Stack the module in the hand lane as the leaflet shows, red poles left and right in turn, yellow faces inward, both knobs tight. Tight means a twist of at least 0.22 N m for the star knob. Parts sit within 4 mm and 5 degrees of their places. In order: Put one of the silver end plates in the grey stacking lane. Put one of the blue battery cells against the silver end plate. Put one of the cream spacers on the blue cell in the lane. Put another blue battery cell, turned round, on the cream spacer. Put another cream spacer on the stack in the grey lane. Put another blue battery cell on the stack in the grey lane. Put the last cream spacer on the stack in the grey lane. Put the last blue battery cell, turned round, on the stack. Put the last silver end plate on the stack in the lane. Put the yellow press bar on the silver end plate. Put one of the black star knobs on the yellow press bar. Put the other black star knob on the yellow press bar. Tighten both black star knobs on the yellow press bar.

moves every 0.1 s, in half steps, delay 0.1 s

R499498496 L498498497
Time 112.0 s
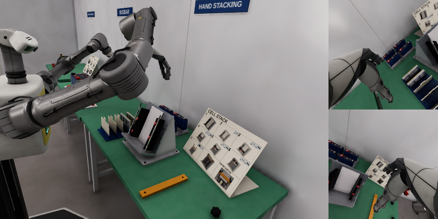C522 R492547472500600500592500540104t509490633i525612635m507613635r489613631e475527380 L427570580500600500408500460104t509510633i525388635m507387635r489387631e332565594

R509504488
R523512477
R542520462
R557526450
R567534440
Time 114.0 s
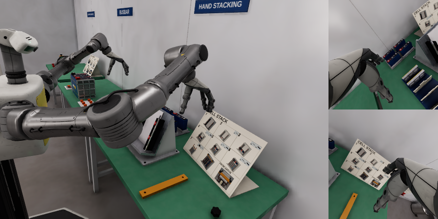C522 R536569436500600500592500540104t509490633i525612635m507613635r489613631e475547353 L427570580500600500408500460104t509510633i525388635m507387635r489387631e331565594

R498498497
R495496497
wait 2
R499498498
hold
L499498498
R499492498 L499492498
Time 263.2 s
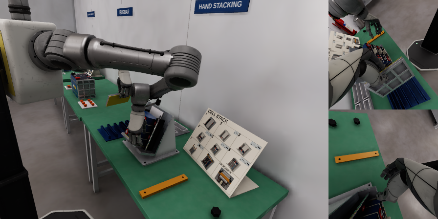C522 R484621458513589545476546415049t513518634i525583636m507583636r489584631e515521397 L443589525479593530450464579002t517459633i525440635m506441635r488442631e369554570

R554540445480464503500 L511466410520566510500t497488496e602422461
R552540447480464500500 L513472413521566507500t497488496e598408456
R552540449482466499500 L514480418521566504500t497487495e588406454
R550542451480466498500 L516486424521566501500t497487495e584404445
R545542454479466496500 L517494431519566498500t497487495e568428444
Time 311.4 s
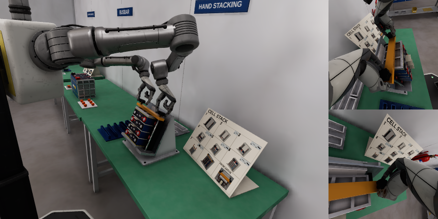C522 R505598488465591477594532487019t515527634i517575635m507548568r489547560e515499430 L475598532466591476413480545030t513481634i516417635m506453580r489456572e383547564

R494498499481540489500
R494498499491520495500
hold
hold
Rt502512498i501488497
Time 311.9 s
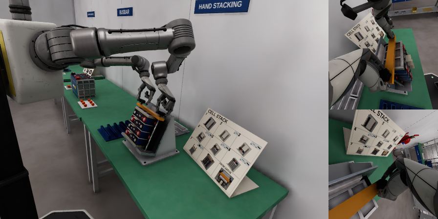C522 R505598488466591477587521455019t515527634i517575635m507548568r489547560e513501439 L475598531466591476413480545030t513481634i516417635m506453580r489456572e383547564

Rt501504499i500496499
Rt500499500i500501500
hold
Rt500499500
Rt500499500i501500500
Rt499497500i500502500
Rt499494500i500506500m500499504r500499503
Ri499506500m500499507r500497506
Ri499504500m500498508r500497507
Ri499501500m500500507r500498507
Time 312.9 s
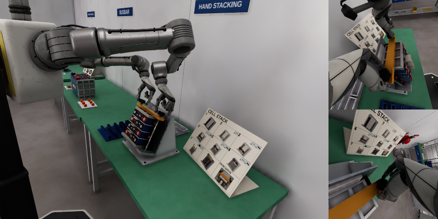C522 R504598488466591476587521455029t514520634i517583636m507547573r489545565e513501439 L475598531466591476413480545030t513481634i516417635m506453580r489456572e383547564

Rm500500505
R493496498r500500503 L492494499
R471482495501496502500m500500502r500500502e497486505 L469480493503496500500
R449470494504492502500 L447468491504492502500
R444468496504490502500 L442470494504490502500
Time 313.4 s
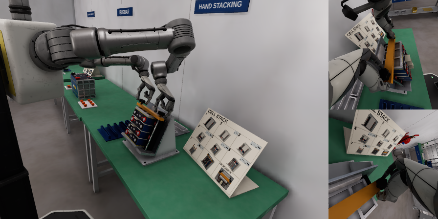C522 R503597488465591476587522456030t513519634i516583636m507547579r489543571e513500439 L474597531466591477413479544030t513481634i516417635m506453580r489456572e381547566

R452478500504490502500i500493499 L453480501504490505500
R467488513504488502500i501489499 L467490513504490505500i500508499
R480498526502488503500i502489499 L480498526504488505500i500508499
R497506535504488505500i503491500 L496508534502488503500
R512514539505488503500 L511514537505488503500i498502500
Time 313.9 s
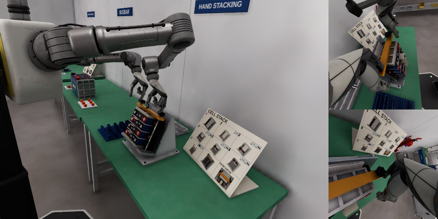C522 R493592489466591476590525465028t513519634i515580634m507547580r489543571e512498441 L463592532466591477410475535029t513481634i518420635m506453580r489456572e372546572

R527520532505488503500 L526520533505488503500
R533520520505488503500i501507501 L534522521505488503500i497490501
R536516500505488503500i500510501 L537518502505488503500i497485502
R530510484505488503500i500510501 L531510481505488503500i497482502
R518498468505490503500i499507501 L519498465505490503500i498485501
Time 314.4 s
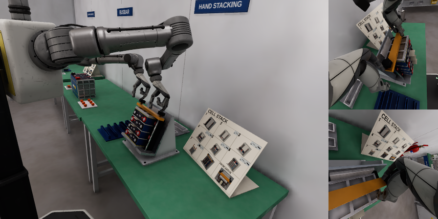C522 R498596496466591476593528475027t513519634i518578635m507547580r489543571e513500441 L469596539466591476407473526026t513481634i516426634m507453580r489456572e375546570

R503490462507490502500i499505501 L504490459505490503500i500491500
R490484457504490502500 L489484460506490501500
R476482460504490502500i498499500 L478482462506490501500i501502500e497492505
R468480469504490502500i498494499 L469482471504488502500i501505501
R464482480502488503500i499490499 L465484481502488503500i502508501
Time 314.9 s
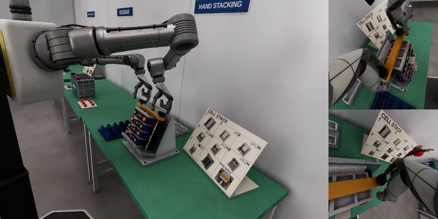C522 R500595487466591477594531485035t513519634i517593636m507547580r489543571e514497430 L470595529466591477406469516035t513481634i515407635m506453580r489456572e378545569

R465484497502488503500i500488499 L468486497502490503500i501511500
R470490513502488503500i501488500 L471492512502490503500i501512500
R479498529504490502500i502489500 L481500528504488505500i500511499
R491506540505488503500 L492508539505488503500i499507499
R507516545504488505500i502498500 L507516545505488503500
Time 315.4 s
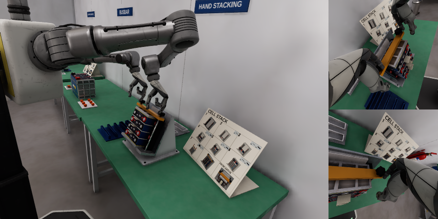C522 R494592485466591477594533494028t513519634i515579635m507547580r489543571e514496428 L464592528466591477406467506029t513481634i518419636m506453580r489456572e373544572

R521520537504488505500i501504501 L519520541504488505500i497495500
R529520521505488503500i501509501e501508502 L528520523504488505500i497488502
R532516503505488503500i500511501 L532516503505488503500i497484502
R528506483505488503500i499509501 L530508479505490503500i498483502
R518498468505490503500 L521498466505490503500i499487501
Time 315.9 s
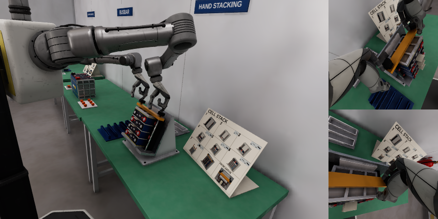C522 R499596493466591475593537507028t513519634i517581635m507547580r489543571e515498429 L469596536466591476407464493028t513481634i515421635m507453580r489456572e377544570

R505490458507490502500 L507490457504490502500i500492500
R496488452504490502500 L494486454506490501500i501498500
R483484455504490502500i498495499 L484484457504490502500i502502500
R473482465502490503500i499491499 L476482466504490502500i502506501
R467482480502490503500i500489499 L470484481504490502500i502510500
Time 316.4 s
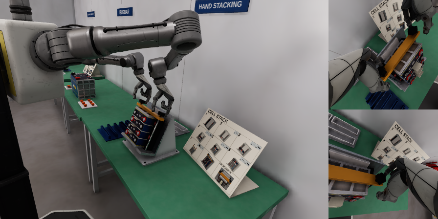C522 R501595484466591477591538516034t513519634i516592636m507547580r489543571e515496418 L471594527466591477409462484036t513481634i515406635m506453580r489456572e380543568

R466486496502488503500i501488499 L469488499504488502500i501510500
R471492518504488502500i502489499 L472496517504488505500i500510500
R477500533505488503500i502491500 L481502530504488505500i499507500
R489508544504488505500 L492508542504488505500
R502514544504488505500i501504501 L503516546504488505500
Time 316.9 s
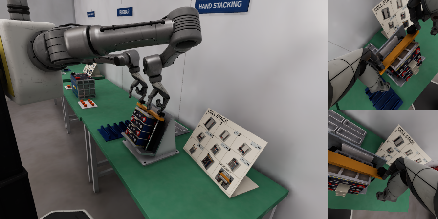C522 R494592483467591477588539526026t513519634i516575634m507547580r489543571e515495416 L465592525467591477411461475027t513481634i519422636m506453580r489456572e378543570

R516518536504488505500i501509502 L516520540504488505500i497491500
R524518522505488503500i500511502 L525520526505488503500i497484501
R530514502505490503500i499512502 L531516501505488503500i497479502
R528506483505490503500 L530508479505490503500i498482501
R521498466504490502500i499503500 L523498464505490503500i500490500e536492477
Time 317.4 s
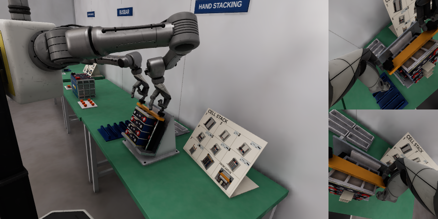C522 R498596491466591476584541536029t513519634i517581636m507547580r489543571e515498419 L468596534466591476416460464029t513481634i515419635m507453580r489456572e380543569

R511494456504490502500 L511492456504490502500i501496500e534490479
R500488454504490502500 L498488456504490502500i501502501
R490484457504490502500i499492499 L491484459506490501500i501506501
R480484468504488502500i500489499 L481484469504490502500i501510501
R471484479505488503500i501487499 L474486480504490502500i501513500
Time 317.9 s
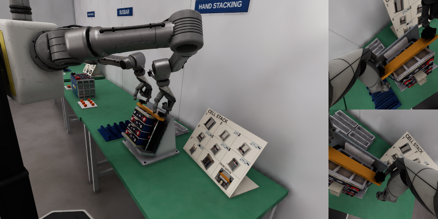C522 R502595481466591476579541545034t513519634i515592636m507547580r489543571e514497406 L472595524466591477421459455036t513481634i515406635m506453580r489456572e387541564

R466488499504488505500i502487499e499496498 L469490499504488502500i501513500
R466492519504490505500i503489499e502498519 L470494516504488505500i500511499
R470498536504488505500i502494500 L476500534504488505500
R482506545504486502500 L485506545504488505500
R498512542504488502500i501507502 L497514548504488505500i498495500
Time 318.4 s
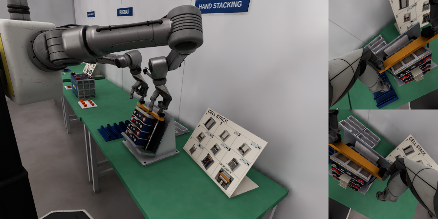C522 R496592481466591477574541554024t513519634i517572633m507547580r489543571e514495405 L466592523467591477426460446026t513481634i518426635m506453580r489456572e385540566

R510516535504488505500i500510502 L510518538504488505500i497488501
R523516520504488505500i500512502 L523518520505488503500i497483502
R530514502505490503500i499512501 L531514501505490503500i497480503
R529506482505490503500i499506500 L532508480504490502500i499485501
R526500465504490502500i498505500 L527502463504490502500i500492500
